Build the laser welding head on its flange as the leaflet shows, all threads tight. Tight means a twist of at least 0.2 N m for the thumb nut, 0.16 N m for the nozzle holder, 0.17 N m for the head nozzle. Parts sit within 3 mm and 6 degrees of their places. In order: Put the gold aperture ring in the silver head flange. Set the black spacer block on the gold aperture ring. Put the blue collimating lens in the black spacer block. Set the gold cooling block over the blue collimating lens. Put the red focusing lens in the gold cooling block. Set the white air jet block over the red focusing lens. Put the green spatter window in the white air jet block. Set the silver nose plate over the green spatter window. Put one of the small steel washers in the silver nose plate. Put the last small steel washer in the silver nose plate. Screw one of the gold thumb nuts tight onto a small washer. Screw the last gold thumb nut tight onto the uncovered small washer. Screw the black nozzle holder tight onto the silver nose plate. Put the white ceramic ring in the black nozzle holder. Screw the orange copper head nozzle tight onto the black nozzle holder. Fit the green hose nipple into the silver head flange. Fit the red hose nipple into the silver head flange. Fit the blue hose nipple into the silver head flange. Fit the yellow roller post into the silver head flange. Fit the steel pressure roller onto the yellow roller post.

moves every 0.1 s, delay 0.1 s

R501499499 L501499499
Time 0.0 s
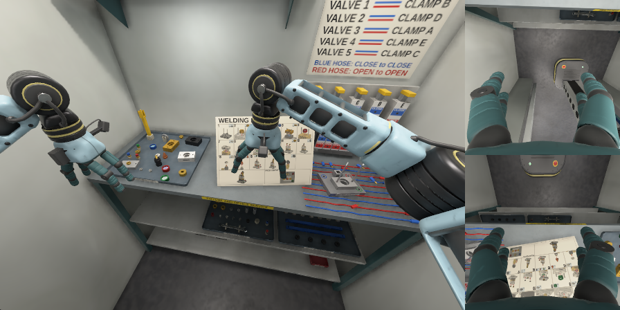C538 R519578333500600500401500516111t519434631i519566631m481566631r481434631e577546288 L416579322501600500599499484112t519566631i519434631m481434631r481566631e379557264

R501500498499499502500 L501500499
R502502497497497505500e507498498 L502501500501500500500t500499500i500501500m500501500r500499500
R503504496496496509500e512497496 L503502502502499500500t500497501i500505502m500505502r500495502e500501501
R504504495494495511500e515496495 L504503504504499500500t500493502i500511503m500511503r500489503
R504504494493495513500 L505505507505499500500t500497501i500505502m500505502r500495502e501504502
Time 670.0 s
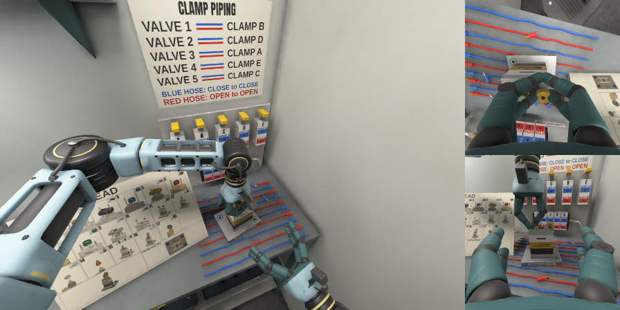C538 R529617301449493586586500551111t519434631i519566631m481566631r481434631e593605188 L502617326499600500415499448000t519509630i519493630m481484630r481517630e429554309

L500499499m500492501r500507501
L500499499t500504500m500496500r500503500
Lm500499500
hold
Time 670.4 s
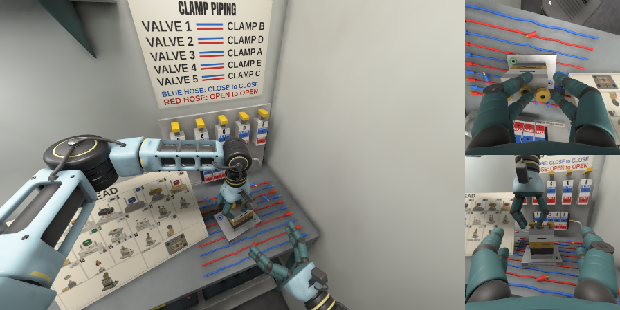C538 R529617301449493586586500551111t519434631i519566631m481566631r481434631e593605187 L503617326499600500415499448031t519524631i519476631m481476631r481524631e429554309

L499497499
L499495499500499500500
L500493499500493500500
L502492500500484500500
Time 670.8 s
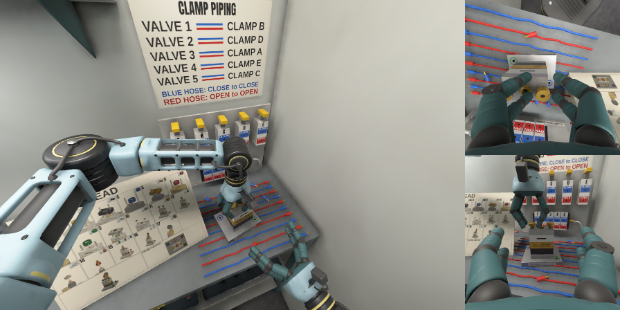C538 R529617301449493586586500551111t519434631i519566631m481566631r481434631e593605187 L503616326499600500417499445031t519524631i519476631m481476631r481524631e429554308

L503494501500472499500
L504496503500461499500
L505499506500449499500
L505500508500439500500
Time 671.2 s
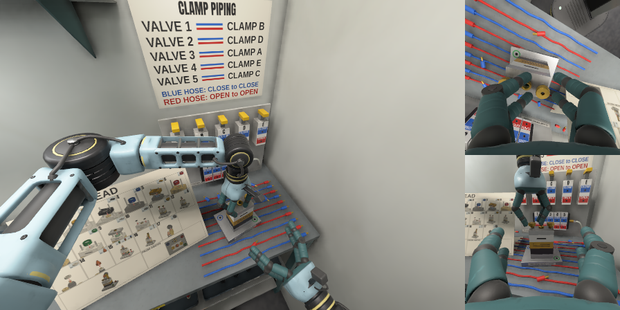C538 R529617301449493586586500551111t519434631i519566631m481566631r481434631e593605187 L504614327500600499440499420031t519524631i519476631m481476631r481524631e430553309

L503500509500432500500
L501499510501428500500
L499499510501427500500
L497499510501427500500
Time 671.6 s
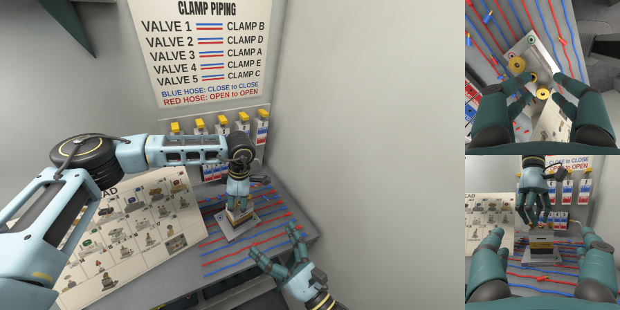C538 R529617301449493586586500551111t519434631i519566631m481566631r481434631e593605187 L505614331500600499521499402031t519524631i519476631m481476631r481524631e432553309

L494500510501427500500
L492500509501427500500
L491500507501426500500
L490499505501426499500
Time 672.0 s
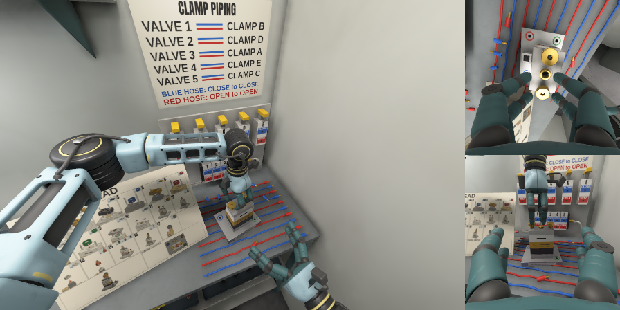C538 R529617301449493586586500551111t519434631i519566631m481566631r481434631e593605187 L503615333500600500578500438031t519524631i519476631m481476631r481524631e431554309

L489499503501426499500e492496498
Re500500501 L489499501500427500500
L488499499500427500500
L489499496500427500500
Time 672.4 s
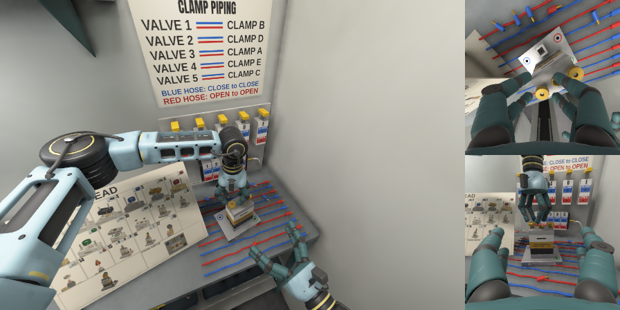C538 R529617301449493586586500551111t519434631i519566631m481566631r481434631e593605187 L500614334501600501598499522031t519524631i519476631m481476631r481524631e428552308

L489500494500427500500
L490500493500427500500
L492500491500427500500
L493500490500426500500
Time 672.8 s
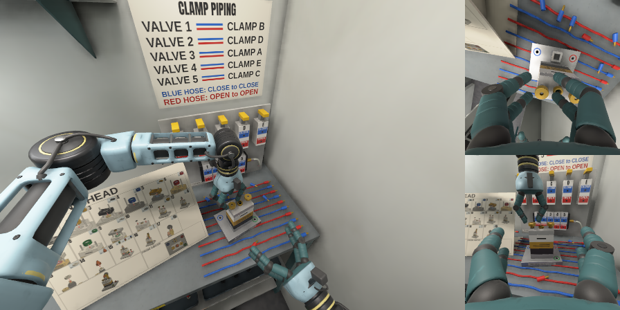C538 R529617301449493586586500551111t519434631i519566631m481566631r481434631e593605187 L497615333500600501553499585031t519524631i519476631m481476631r481524631e425551307

L496500488500426500500
L498500487500426500500
L500502487500427500500
L502503488500427500500
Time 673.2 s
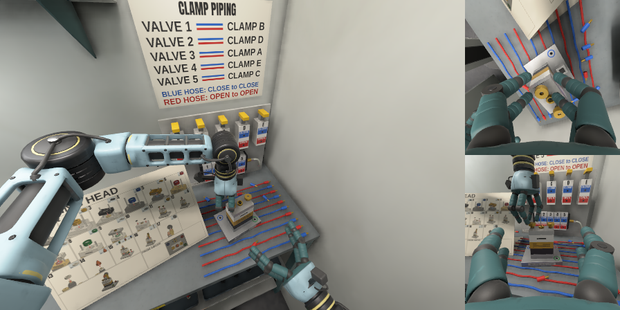C538 R529617301449493586586500551111t519434631i519566631m481566631r481434631e593605187 L496615329499600501477498597031t519524631i519476631m481476631r481524631e424551307

L504505489500427500500
L505505490500428500500
L506505492500434499500
L506503494500442499500e506498501
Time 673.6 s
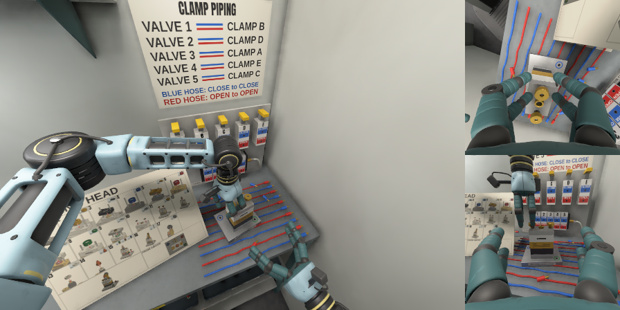C538 R529617301449493586586500551111t519434631i519566631m481566631r481434631e593605187 L498617327499600501416498555031t519524631i519476631m481476631r481524631e424552307

Re500501500 L506502496500454499500
L505501497500465500500
L503501498500478500500
L501501498
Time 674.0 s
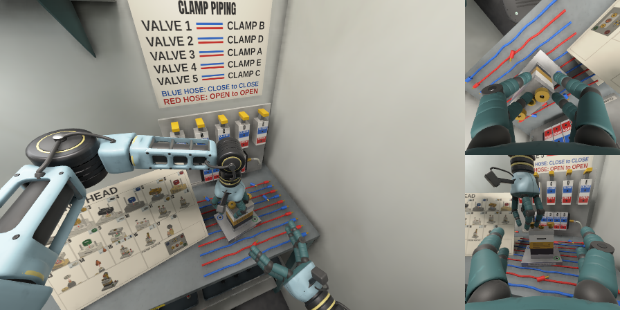C538 R529617301449493586586500551111t519434631i519566631m481566631r481434631e593605187 L499617326498600500402498522031t519524631i519476631m481476631r481524631e426550308

hold
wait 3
L500500499
L500501498t500495500i500504500m500505500r500495500
hold
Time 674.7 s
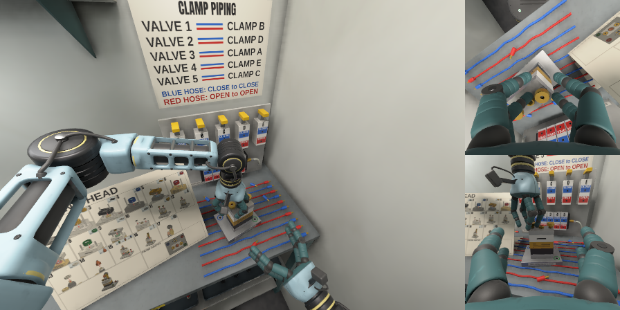C538 R529617301449493586586500551111t519434631i519566631m481566631r481434631e593605187 L499617326499600500402499519031t519523631i519476631m481476631r481524631e426550308

Li500504500
Lt500495500i500504500m500505500r500495500
Li500504500m500499500r500501500
Lt500495500i500504500m500499500r500501500
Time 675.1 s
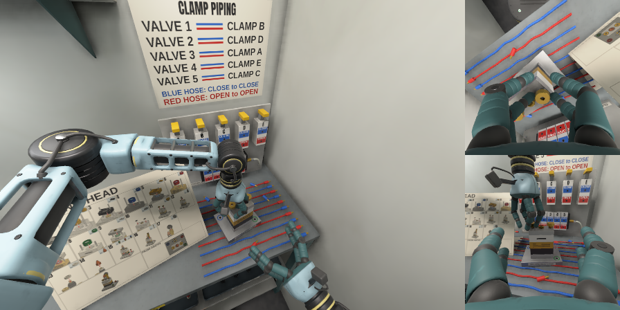C538 R529617301449493586586500551111t519434631i519566631m481566631r481434631e593605187 L499618326499600500402499519020t519517631i519481631m481480631r481520631e426550308

Lt500495500i500504500
Lt500495500i500504500
Lt500495500i500504500
Lt500495500i500504500
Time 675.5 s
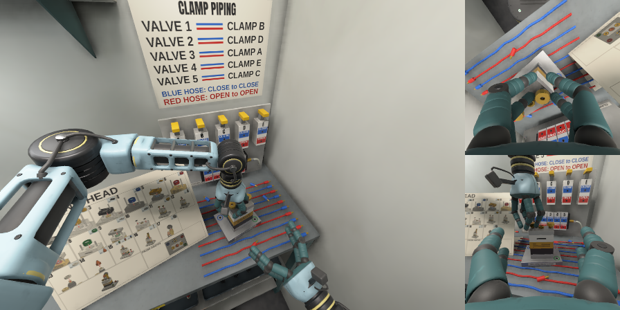C538 R529617301449493586586500551111t519434631i519566631m481566631r481434631e593605187 L499618326499600500402499519010t519511631i519485631m481479631r481521631e426550308

Lt500495500i500504500
Lt500495500i500504500
Li500504500
Li500504500
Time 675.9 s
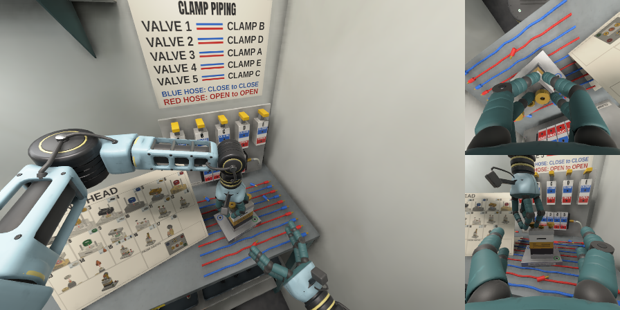C538 R529617301449493586586500551111t519434631i519566631m481566631r481434631e593605187 L499618326499600500402499519000t519505631i519490631m481479631r481521631e426550308

Li500504500
Lt500498499i500502499m500503499r500497499
Lt500493497i500509496m500511497r500489497
Lt500499500i500505500m500505500r500495500
Lt500497499i500506498m500505499r500495499
Lt500491495i500514493m500513495r500487495
Lt500485492i500521488m500522491r500478491
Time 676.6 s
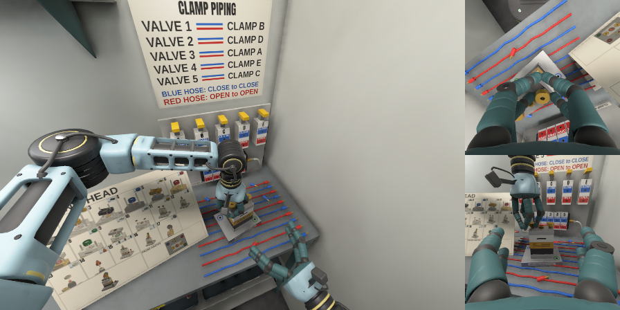C538 R529617301449493586586500551111t519434631i519566631m481566631r481434631e593605187 L499618326499600500402499519000t519504631i519493631m481481631r481519631e426550308

Li500522487m500522490r500478490
Li500521488
hold
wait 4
L499499500500504500500
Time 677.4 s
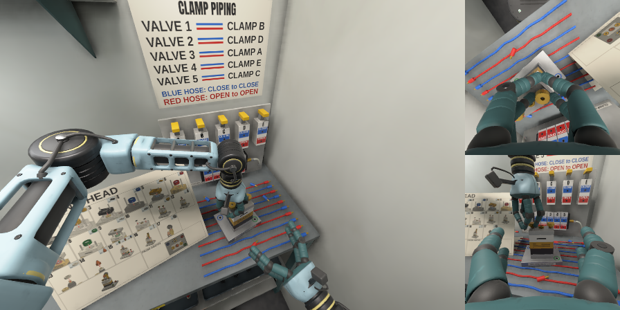C538 R529617301449493586586500551111t519434631i519566631m481566631r481434631e593605187 L499618326499600500402499519000t519503631i519493631m481482631r481518631e426550308

L498499500500508500500
L497499500500515500500
L496499501500520500500
L495499501500527500500
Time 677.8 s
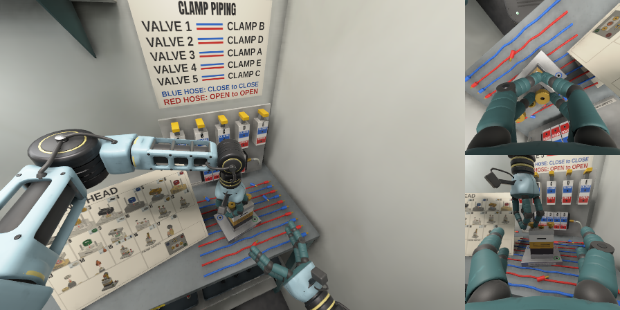C538 R529617301449493586586500551111t519434631i519566631m481566631r481434631e593605187 L499618326499600500406499534000t519503631i519493631m481482631r481518631e426551308

L495499502500533500500
L494499503500537500500
L495499504500538500500
L495499505500539500500
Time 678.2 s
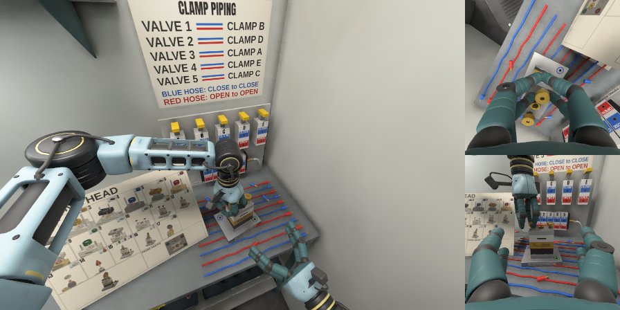C538 R529617301449493586586500551111t519434631i519566631m481566631r481434631e593605188 L497618327499600500426499567000t519503631i519493631m481482631r481518630e424551307

L495499505500539500500t500486492
L496500505501539500500
L496500505501539500500
L497500506501539500500
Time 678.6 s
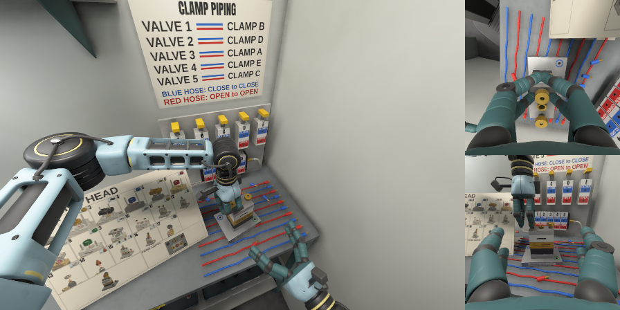C538 R529617301449493586586500551111t519434631i519566631m481566631r481434631e593605188 L496618329499600501460499592000t519503630i519493631m481482631r481517630e424552307

L498500506500539500500
L499499506500539500500
L499499506500539500500
L500499506500539500500
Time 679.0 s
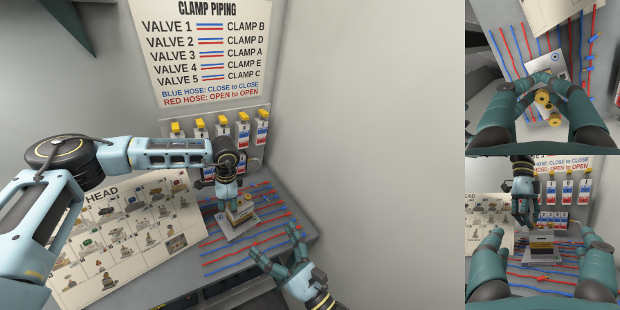C538 R529617301449493586586500551111t519434631i519566631m481566631r481434631e593605188 L496618331499600501502499600000t519503630i519493631m481481631r481517630e424553307

L500499506500539500500
L501499505500539500500
L501499505501538500500
L502499505501539500500
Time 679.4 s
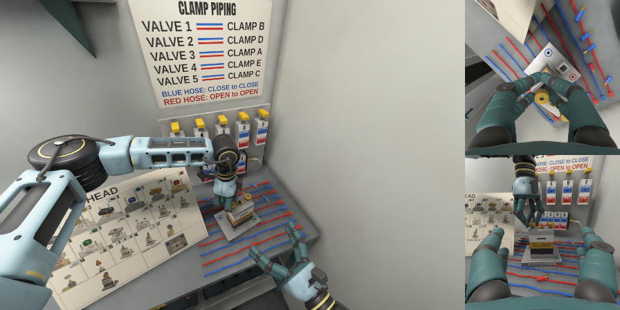C538 R529617301449493586586500551111t519434631i519566631m481566631r481434631e593605187 L496618332500600501543499590000t519503630i519493631m481481631r481517630e424553307

L503499505500539500500
L503499504500539500500e505498501
L504499504500539500500
L504499504500539499500
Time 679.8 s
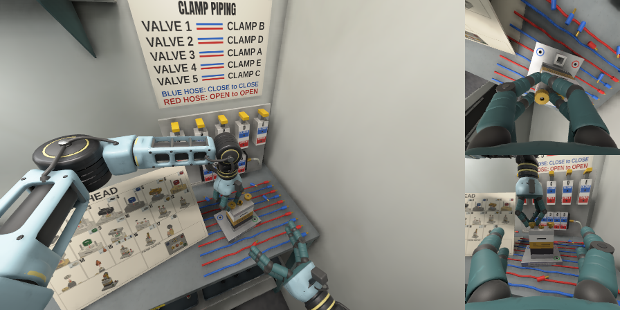C538 R529616301449493586586500551111t519434631i519566631m481566631r481434631e593605187 L498617333500600501573500569000t519503630i519493631m481481631r481517630e426553308

L505499503500539500500
L505499502500539500500
L505499502500538500500
L505499501500535499500
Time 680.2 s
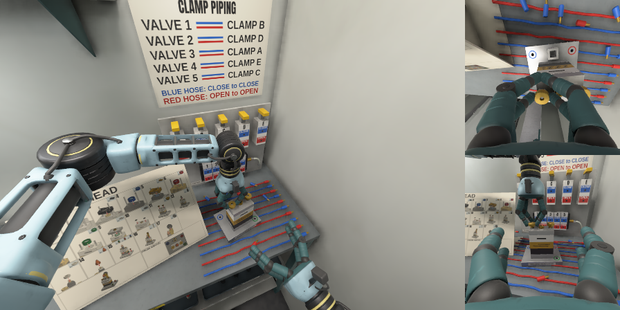C538 R529616301449493586586500551111t519434631i519566631m481566631r481434631e593605187 L499617334500600500594500533000t519503630i519493631m481482631r481517630e428553308

L504499501500531499500
L503499500500524499500
L502499500501518500500
L501499499501511500500
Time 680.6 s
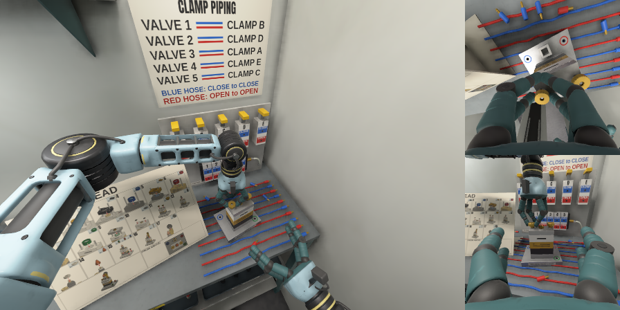C538 R529616301449493586586500551111t519434631i519566631m481566631r481434631e593605187 L500617335500600500600499505000t519503630i519493631m481482631r481517630e429553309

hold
L500499499500503500500
hold
hold
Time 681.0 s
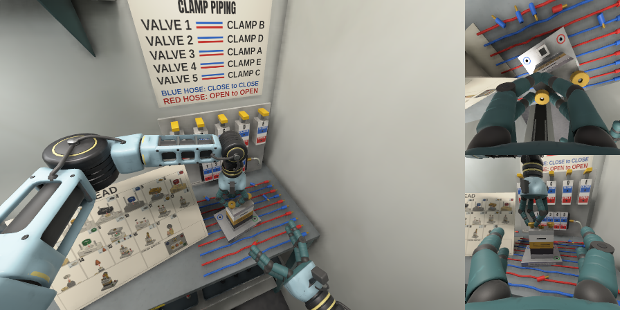C538 R529616301449493586586500551111t519434631i519566631m481566631r481434631e593605187 L501617334500600501600500499000t519503630i519493631m481482631r481517630e429553309

hold
Lt500487493m500521491
Lt500495496i500512493m500515494r500486495
L500498499t500509500i500496498m500504498r500497499
L500497500500499500500t500519500i500485500m500496500r500505500
L499496500500493500500t500518501i500483501m500495500r500507500
L497496499500486500500m500495501r500507501
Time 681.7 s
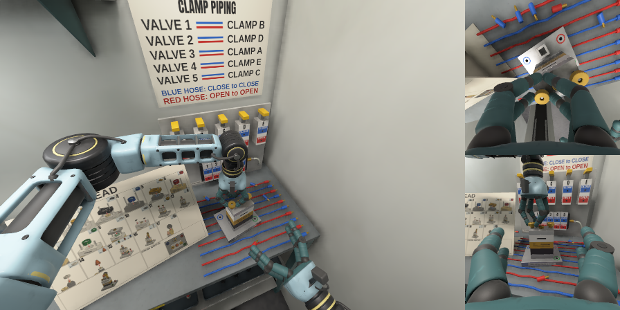C538 R529616301449493586586500551111t519434631i519566631m481566631r481434631e593605187 L501617334500600501600500500013t519516630i519486630m481479631r481520630e429553309

L495497498500476499500r500504501
L493497498500466499500m500499500r500501500
L492498497500455500500e493495498
L491499496500445500500r500499500
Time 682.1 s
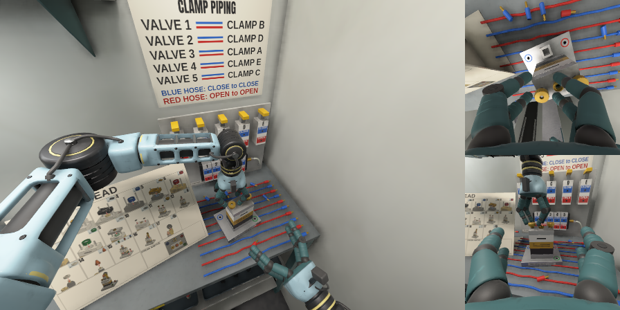C538 R529616301449493586586500551111t519434631i519566631m481566631r481434631e593605187 L499616334501600501597499526031t519523631i519476631m481476631r481524631e427553308

L491499494500439500500
L492499492500437500500
L493500490500436500500
L494500490500435500500
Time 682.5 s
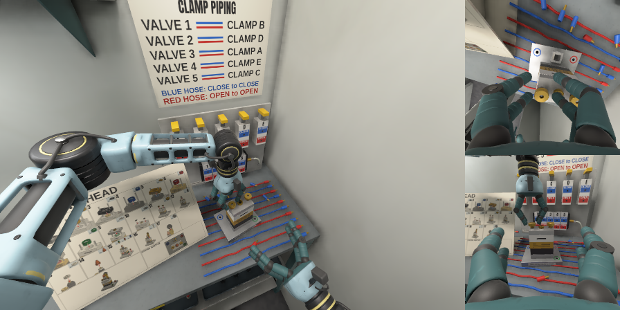C538 R529616301449493586586500551111t519434631i519566631m481566631r481434631e593605187 L497616333500600501562499579031t519524631i519476631m481476631r481524631e425551307

L496501489500435500500
L498502489500435500500
L500502489500435500500
L501502489500436500500e500497500
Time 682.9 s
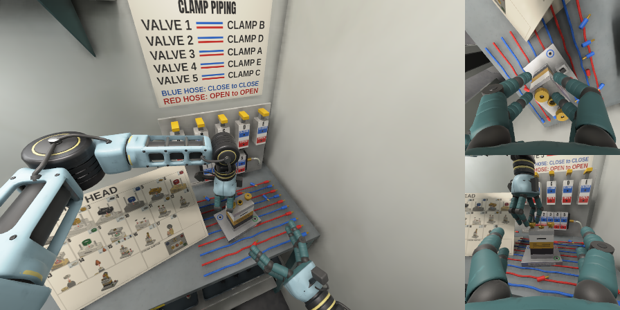C538 R529616301449493586586500551111t519434631i519566631m481566631r481434631e594605187 L496616330499600502488498599031t519524631i519476631m481476631r481524631e423551307

L502501490500441500500
L503501492500449500500
L503501494500459499500
L503501495500469499500
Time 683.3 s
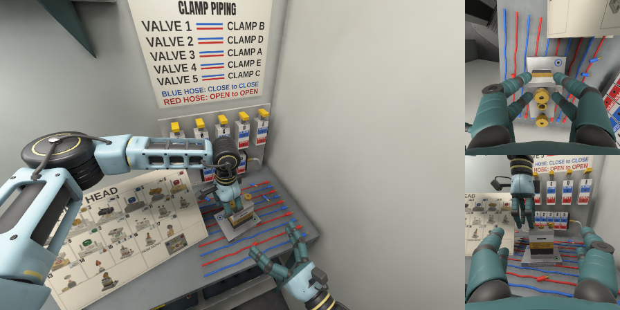C538 R529617301449493586586500551111t519434631i519566631m481566631r481434631e593605187 L497617328498600501439498579031t519524631i519476631m481476631r481524631e424551307

L502500497500481499500
L501500498500490500500
hold
hold
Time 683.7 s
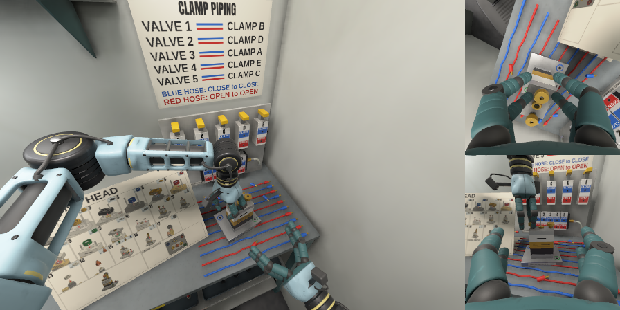C538 R529617301449493586586500551111t519434631i519566631m481566631r481434631e593605187 L497618327499600501423499564031t519524631i519476631m481476631r481524631e424551307

hold
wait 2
L500500499t500495500i500505500m500505500r500495500
hold
Lr500495500
